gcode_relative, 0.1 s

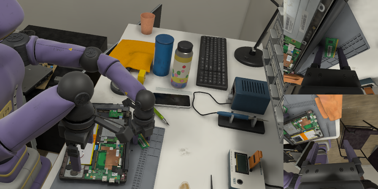R 414 -183 268, 0 0 -100, 0 -100 0, 68. L 501 103 15, 0 0 -100, 76 64 0, 39. Camera 594 -563 786, -12 75 -65, 98 20 6

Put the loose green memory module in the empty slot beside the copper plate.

T2 G91 G1 X0.0 Y0.0 Z0.0 A0.0 B0.0 C0.0 S27.0
